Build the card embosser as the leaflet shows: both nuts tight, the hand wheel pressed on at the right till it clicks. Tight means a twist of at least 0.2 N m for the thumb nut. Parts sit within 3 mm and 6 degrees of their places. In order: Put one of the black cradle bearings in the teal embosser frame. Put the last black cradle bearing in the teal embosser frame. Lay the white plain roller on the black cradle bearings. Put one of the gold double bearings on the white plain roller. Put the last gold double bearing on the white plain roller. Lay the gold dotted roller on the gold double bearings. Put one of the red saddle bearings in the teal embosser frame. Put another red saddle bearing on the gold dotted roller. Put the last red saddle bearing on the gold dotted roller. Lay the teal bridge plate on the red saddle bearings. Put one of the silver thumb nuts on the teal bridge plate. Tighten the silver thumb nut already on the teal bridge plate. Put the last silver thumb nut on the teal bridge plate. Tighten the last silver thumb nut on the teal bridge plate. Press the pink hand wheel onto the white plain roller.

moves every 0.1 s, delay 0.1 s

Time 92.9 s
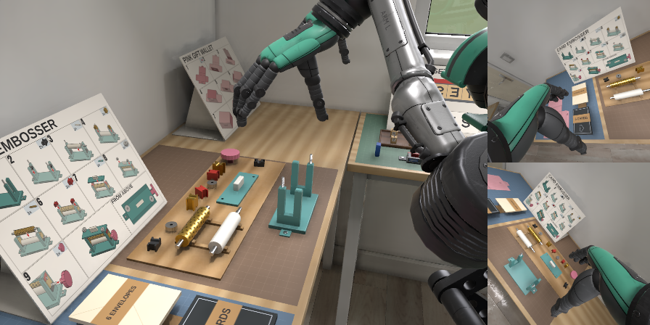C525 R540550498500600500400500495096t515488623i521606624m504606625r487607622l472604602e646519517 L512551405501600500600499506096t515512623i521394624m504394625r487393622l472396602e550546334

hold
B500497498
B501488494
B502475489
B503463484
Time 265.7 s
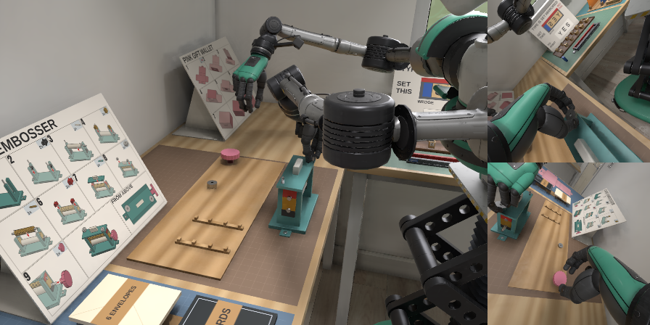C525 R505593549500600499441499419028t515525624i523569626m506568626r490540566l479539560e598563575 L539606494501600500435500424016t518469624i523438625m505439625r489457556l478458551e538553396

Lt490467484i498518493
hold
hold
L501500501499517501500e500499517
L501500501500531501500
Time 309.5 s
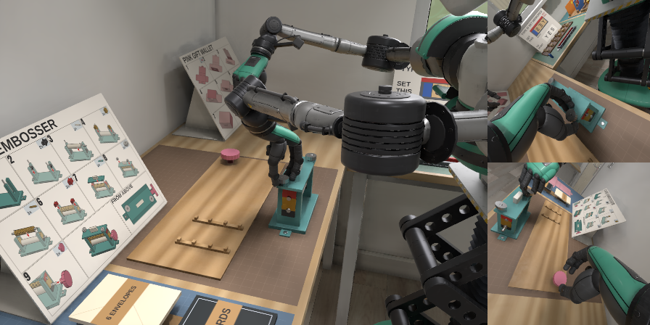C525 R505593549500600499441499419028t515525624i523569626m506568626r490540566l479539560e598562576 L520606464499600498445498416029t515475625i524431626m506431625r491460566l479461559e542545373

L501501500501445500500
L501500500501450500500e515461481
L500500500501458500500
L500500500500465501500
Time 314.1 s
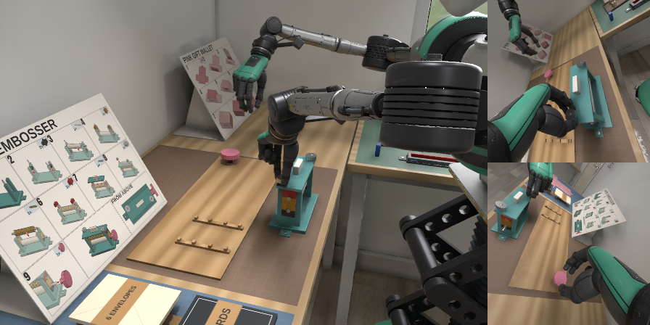C525 R505593549500600499441499419028t515525624i523569626m506568626r490540566l479539560e598562576 L520606464499600498493498400014t516468625i524440625m506439625r490459563l478461557e546540365

L500501501500555499500l501500501
L500501501500557499500i500502500r500500501e483516545
L501501501500558499500
L500501501500559499500m501501500e489506554
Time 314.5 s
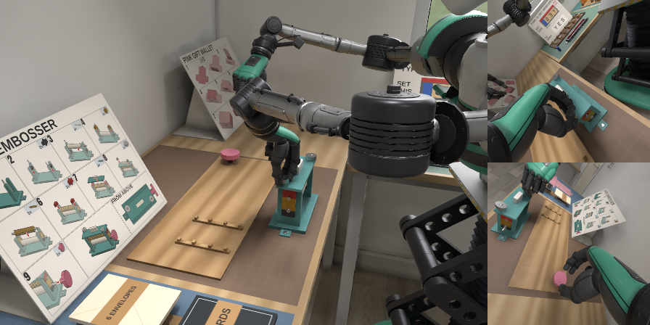C525 R505593549500600499441499419028t515525624i523569626m506568626r490540566l479539560e598562576 L520606463498600500426499432014t515468625i524440626m506439626r490459564l479461558e540547381

L501501500500558500500
L500500500499558500500e496499553
L501500500499558500500
L500500501499558500500e502495544
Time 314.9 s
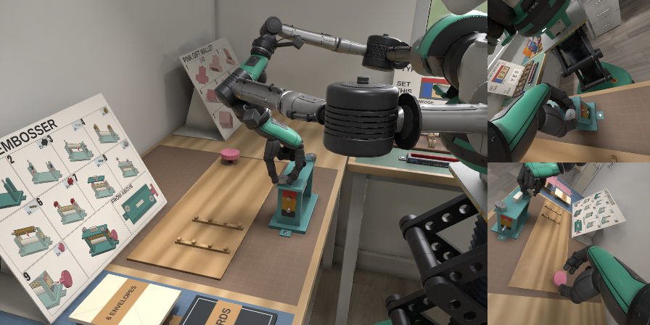C525 R505593549500600499441499419028t515525624i523569626m506568626r490540566l479539560e598562576 L520606463499600501400499506014t515468625i524440626m507438626r490459565l479461558e538548401

L500500501499558500500t500498499i499499499
L500500500498555500500t500497499i499502499e505490526
L501500500498536500500
L500500500499515500500i500502500
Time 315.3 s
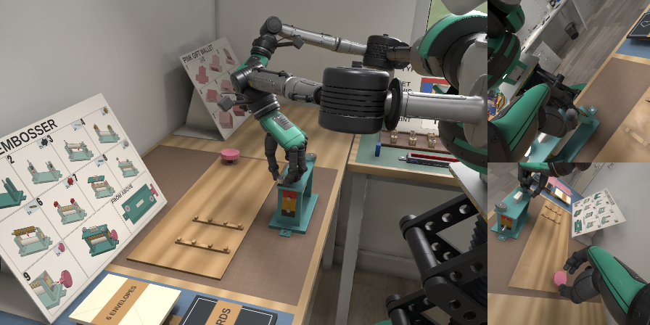C525 R505593549500600499441499419028t515525624i523569626m506568626r490540566l479539560e598562576 L520606463500600502427499568015t515468624i524439625m507439626r490459565l479460558e539546410

L500500500
Li500502500
hold
Lt500499500i500501500
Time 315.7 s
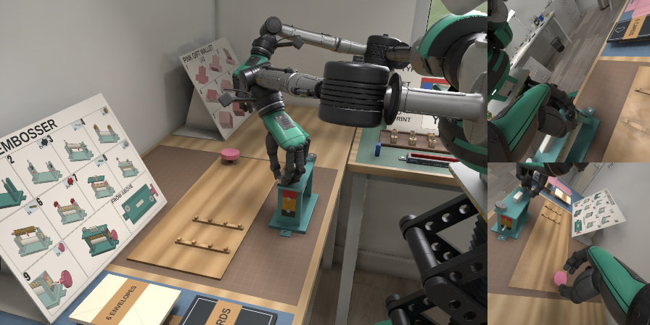C525 R505593549500600499441499419028t515525624i523569626m506568626r490540566l479539560e598562576 L520606463500600501436499577014t515468624i524440626m507438626r490459565l479460558e539545412

L500500500500498500500t501500500i500499500m500499500
L500500500500494500500t500502500i500498500m500498500
L500500500500489500500t500503500i499497500m500497500
L500500500500477500500t500503500i499496500m500496500
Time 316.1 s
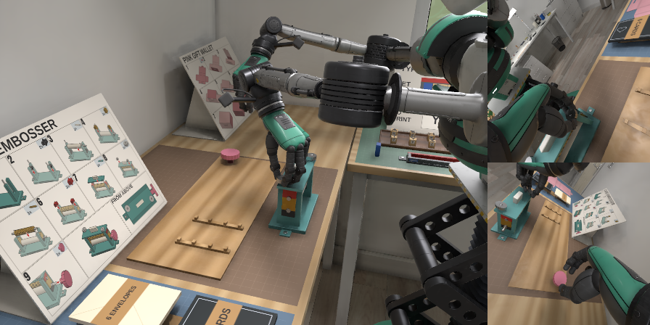C525 R505593549500600499441499419028t515525624i523569626m506568626r490540566l479539560e598562576 L520606463500600501434499575016t515469625i524439626m507437626r490459565l479460558e539545411

L500500500500461500500t500506500i500493500m500494500r500500501l500500501e498505484
L500500499500449500500
L500500499500444500500t501503500i500497500e497504464
L500500499501444500500
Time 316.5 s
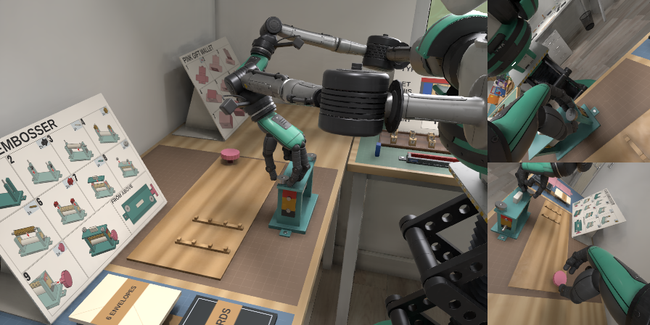C525 R505593549500600499441499419028t515525624i523569626m506568626r490540566l479539560e598562576 L520606464499600500404499527029t514475625i524431626m507431626r490459565l479461559e538548402

L500500500501444500500e501501451
L501500500501444500500m500501500
L501500500500444500500e509496447
L500500499501444500500
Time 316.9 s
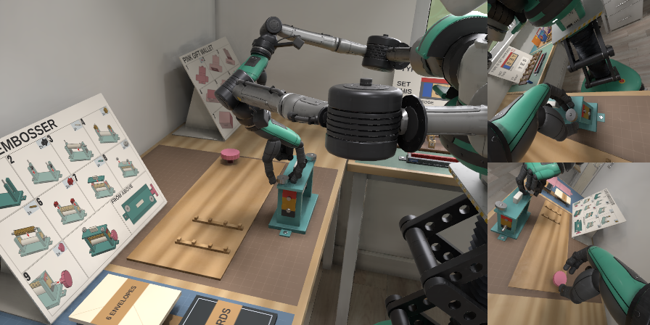C525 R505593549500600499441499419028t515525624i523569626m506568626r490540566l479539560e598562576 L520606464499600499412499452029t515476625i524432626m507431626r490459566l479460559e539547383

L500500499501443500500e516487451
L500500499501444500500
L500500500501445501500e517472468
L501500500501450501500e515463481
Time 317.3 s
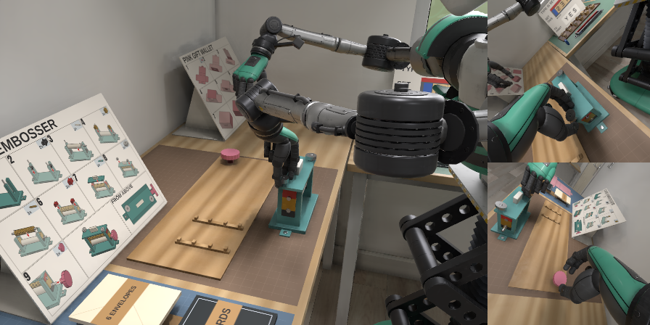C525 R505593549500600499441499419028t515525624i523569626m506568626r490540566l479539560e598562576 L520606464499600498462498407029t515476625i524432626m507431625r490459566l479460559e544543369

L501500500501459500500
L501500500501465500500e510459504
L501500500500468500500e507465508
L501500500499468500500e503482506
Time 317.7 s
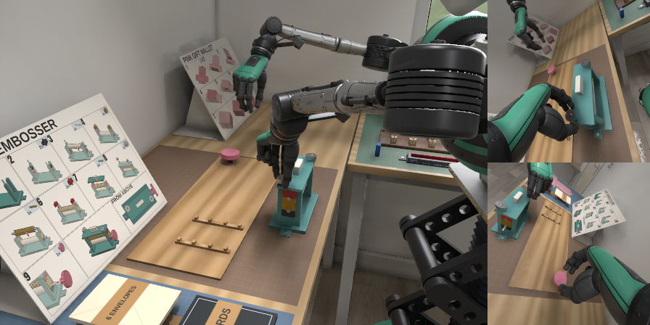C525 R505593549500600499441499419028t515525624i523569626m506568626r490540566l479539560e598562576 L520606464500600499522499402029t515476625i524432626m507431626r490459566l479460559e548529365

L501500500499467500500e498505499
Re500502500 L500501500500466500500e494521498
L499500500500460500500e491520504
L499500500500451500500
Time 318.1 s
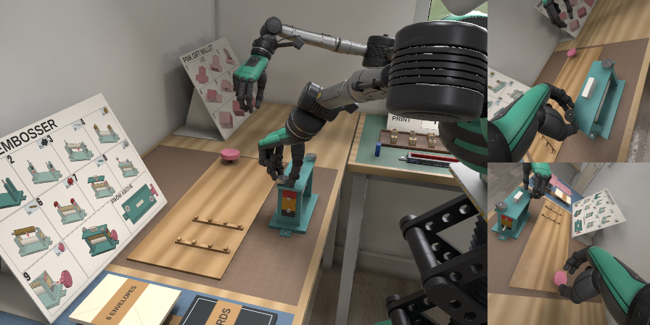C525 R505593549500600499441499419028t515525624i523569626m506568626r490540566l479539560e598562576 L521606464501600499562499422029t515476625i524432626m507431626r490459566l479460559e548528366

L499500501500446501500
L500499501499444501500e484499545
L500500501499443500500
L501500500499443500500e488501553
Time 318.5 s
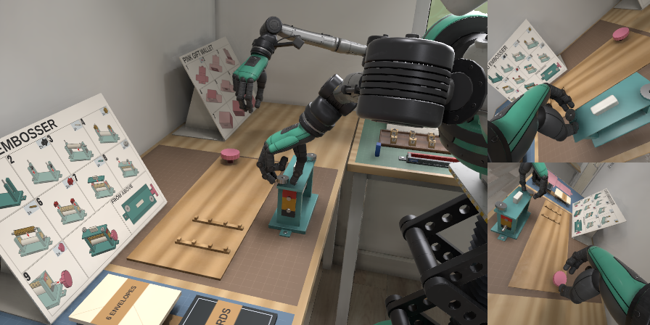C525 R505593549500600499441499419028t515525624i523569626m506568626r490540566l479539560e598562575 L520606464501600500600499490029t515476625i524432626m507431626r490459566l479460559e542531382

L501501500499444500500e492502553
L500499500499444500500
L501499501499457500500e498505537
L502501500499478499500
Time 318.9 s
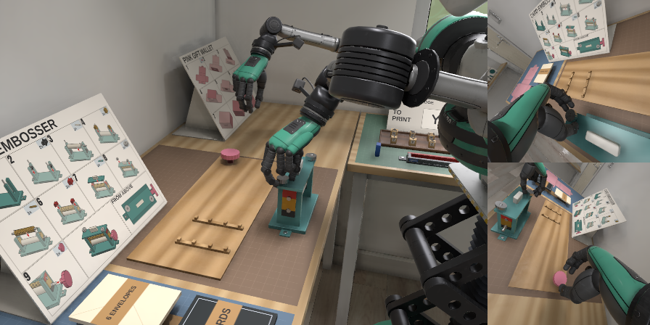C525 R505593549500600499441499419028t515525624i523569626m506568626r490540566l479539560e598562576 L519606464500600501578499562029t515476625i524432626m507431626r490459566l479460559e539533399

L501499500499494499500
hold
hold
L500500500t500496500i500504500m500504500
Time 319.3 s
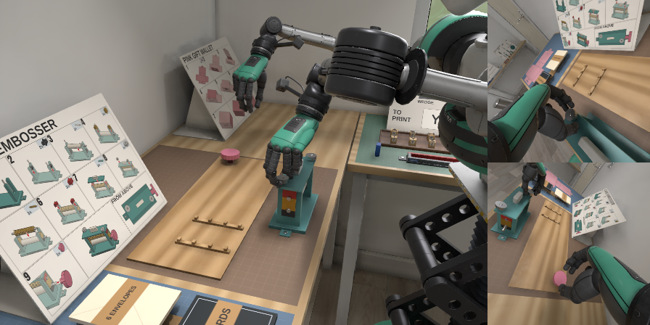C525 R505593549500600499441499419028t515525624i523569626m506568626r490540566l479539560e598562575 L520606464501600501571499570029t515476625i524432626m507431626r490459566l479460559e540533401

Lt500494500i500506500m500506500
Li500506500
Lt500495500i500504500m500501500
Lt500493498i499505498m499504498
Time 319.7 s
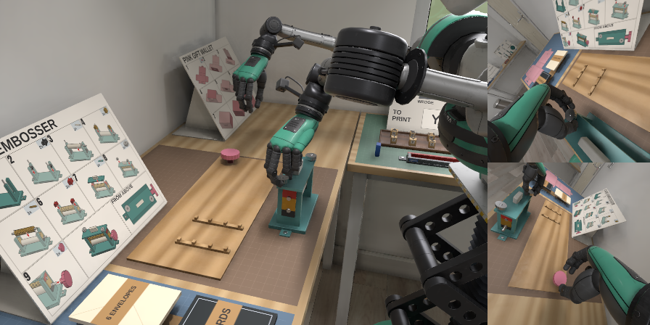C525 R505593549500600499441499419028t515525624i523569626m506568626r490540566l479539560e598562576 L520606464501600500571499570019t515471625i524437626m507436626r490459566l479460559e540533401

Lt501486496i499508498m499508497r500500497l500500497
L500500500500505500500t502482494i498510497m499511496
L500500500500524500500r500500497
L500499499500544500500t502486496i499507498m500507498r500500497l500500498
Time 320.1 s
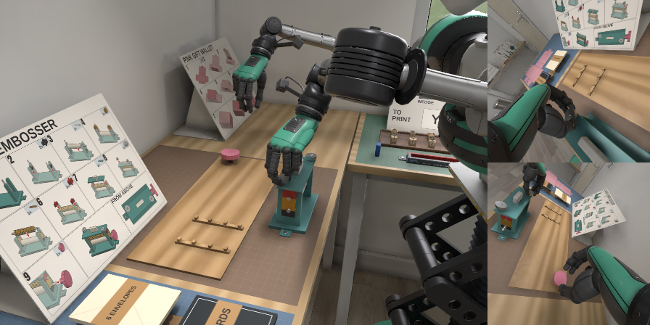C525 R505593549500600499441499419028t515525624i523569626m506568626r490540566l479539560e598562575 L520606464501600500575499566013t515467624i523440625m506439625r490459563l479460557e540532398

L500499499500555500500t501491498i500504499m500504499l500499498e506489456
L500499499500557500500t499493498m500502499r500500497l500499498
L499499500501558500500t497494498i499503499r500499497l500499498e513494448
L499500500501558500500t496495498i499502499m501501499l500499498
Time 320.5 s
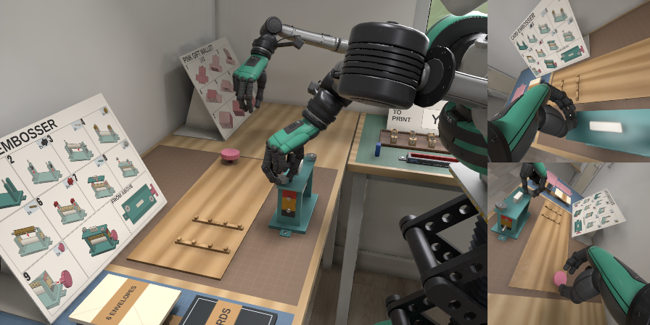C525 R505593549500600499441499419028t515525624i523569626m506568626r490540566l479539560e598562575 L520606464501600499600499498011t518467624i524440625m505441624r490459560l479460554e543529380

L500500499501557500500t496496499m501500500
L500501499501555500500t496497499i500499500e514502465
L499500498501548500500t498497499i500501500m500502500r500500501l500501501e512493478
L498500498501541500500t499496499
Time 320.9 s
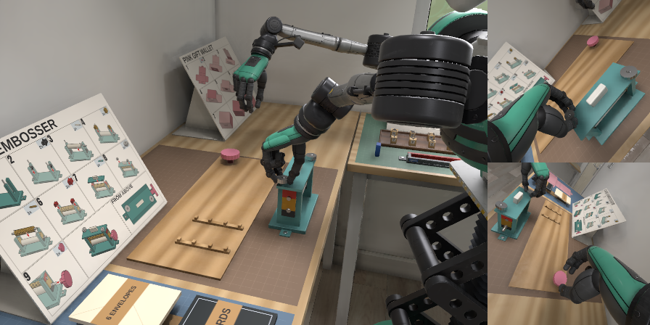C525 R505593549500600499441499419028t515525624i523569626m506568626r490540566l479539560e598562575 L520606464500600498570498428014t516468624i523440625m506438625r490458558l479459553e548528366

L499500499501536500500t501493498
L499500500501535500500t500494499i500503499m500502499
L499500500500535499500t500496499i500502499m500501499e495520499
L500500501500536499500t499497500
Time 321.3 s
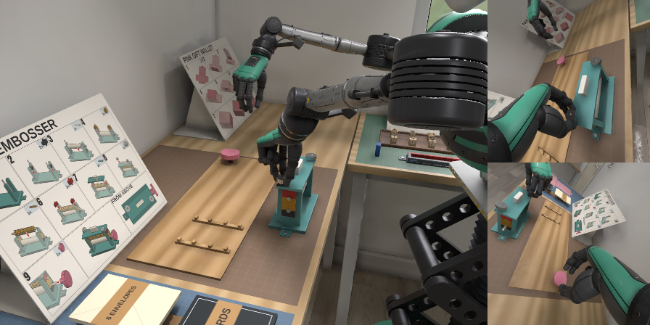C525 R505593549500600499441499419028t515525624i523569626m506568626r490540566l479539560e598562575 L520606464499600498526499403012t517467624i524440625m506440625r490458559l479460554e548532364

L500500501500541499500t497498500i499502500r500500501l500500501
L500500500500548499500m500501500r500500502e487533516
L501500500500554499500t498497499l500500502
L501501501500557499500t499497499e483520539
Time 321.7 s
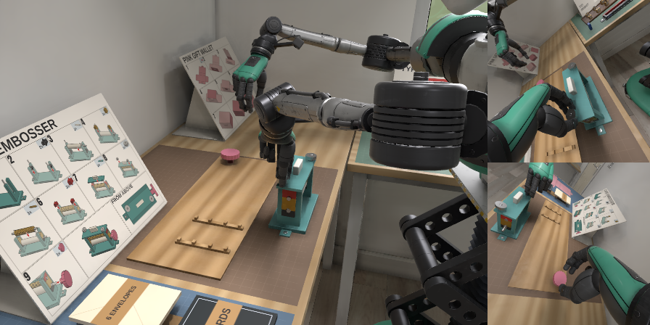C525 R505593549500600499441499419028t515525624i523569626m506568626r490540566l479539560e598562575 L520606463498600498476498403013t516468625i524439626m506440624r490458560l479460554e545541367

L501501501500558499500r500501501
L500501501500558499500r500501502l501501501e486508553
L501501500499558499500t500498499i500500499m501500500
L501501500499558500500i500502499m501501500l500501501e494500555
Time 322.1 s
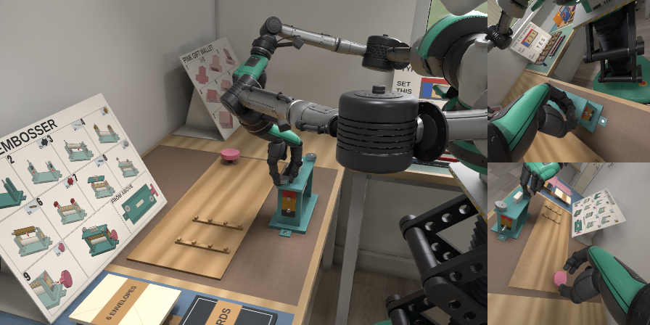C525 R505593549500600499441499419028t515525624i523569626m506568626r490540566l479539560e598562576 L520606463498600501414499449014t515469625i524440626m506440625r490459562l479460556e539548383

L501500501499558500500r500500501l500500501
L500499500499558500500t500496500i499500500m500501500e501495547
L501499500499558500500t500494499i499503499m500502499
L500499500499558501500t500494499r500500499l500500499e504490530
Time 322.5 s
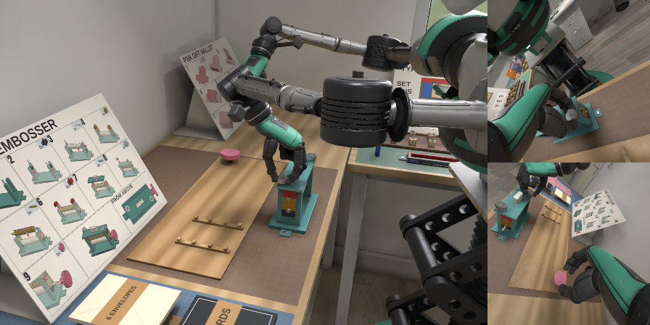C525 R505593549500600499441499419028t515525624i523569626m506568626r490540566l479539560e598562576 L520606463500600502406499535014t515469625i524439625m507440625r490460563l479461557e538547406

L500499500498546501500t499496499i500503500m500502500
L500499500498525501500t499497499m500501500
Lt498498499
L500500499l500500501
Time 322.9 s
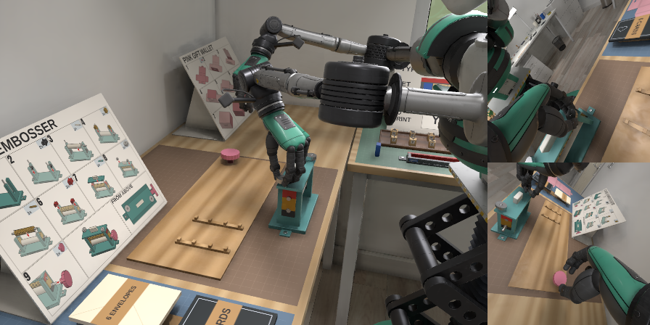C525 R505593549500600499441499419028t515525624i523569626m506568626r490540566l479539560e598562575 L520606463500600501436499577013t517468625i524439626m506441625r490460563l479461556e539545412

Lr500500501
Li500502499
Lt500498500
L500500500500499500500t500499500i500501500
